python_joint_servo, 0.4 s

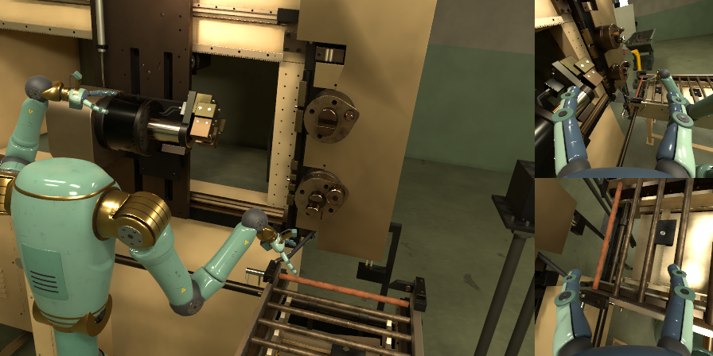R joints 18 10 36 119 -15 -94 126, 336 -449 1089, 38 -59 -71, -92 -26 -29, 83, tips 0 -50 96, 0 49 97. L joints 71 39 -8 123 -80 75 -93, 312 82 1452, 36 -92 -14, -91 -32 -26, 83, tips 0 50 96, 0 -49 97. Torso joints 527. Camera -715 -600 1754, 90 21 -38, 26 -96 8
right.servo_j([0.307, 0.167, 0.634, 2.082, -0.264, -1.646, 2.192])
right.gripper.move(0.083)
right.move_thumb(0.000, -0.050, 0.096)
right.move_index(0.000, 0.049, 0.097)
left.servo_j([1.243, 0.683, -0.132, 2.152, -1.394, 1.315, -1.630])
left.gripper.move(0.083)
left.move_thumb(0.000, 0.050, 0.096)
left.move_index(0.000, -0.049, 0.097)
torso.move(0.527)

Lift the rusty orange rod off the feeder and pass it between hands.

right.servo_j([0.393, 0.073, 0.707, 2.095, -0.337, -1.619, 2.063])
right.move_thumb(0.000, -0.049, 0.096)
left.servo_j([1.269, 0.715, -0.152, 2.155, -1.373, 1.287, -1.626])
torso.move(0.484)
